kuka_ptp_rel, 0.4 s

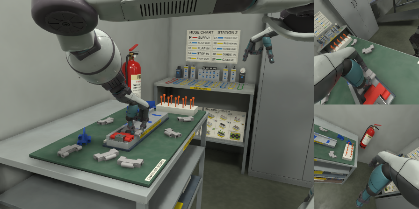R joints -60 69 77 135 73 -66 28, 417 -495 338, 0 0 -100, 100 0 0, 85, tips 21 -14 152, 22 129 153, 8 55 93. L joints 95 51 -114 99 116 -40 -61, 593 176 68, 0 3 -100, 0 100 3, 12, tips 21 -35 153, 23 -79 155, 9 -55 79. Torso joints 552. Base. Camera -131 793 424, 68 -69 -25, -71 -71 2

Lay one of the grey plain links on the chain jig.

R: PTP_REL {A1 0.07, A2 0.02, A3 0.16, A4 0.32, A5 -0.10, A6 -0.24, A7 0.30}
R: GRIP(85.2)
L: PTP_REL {A1 8.19, A2 -7.07, A3 -8.38, A4 2.55, A5 -14.71, A6 -4.91, A7 19.99}
L: GRIP(16.7)
L: SET_thumb({thumb_x -0.1, thumb_y 1.4, thumb_z -1.1})
L: SET_index({index_x -0.4, index_y -4.7, index_z -0.2})
L: SET_middle({middle_x 0.0, middle_y 1.0, middle_z 5.0})
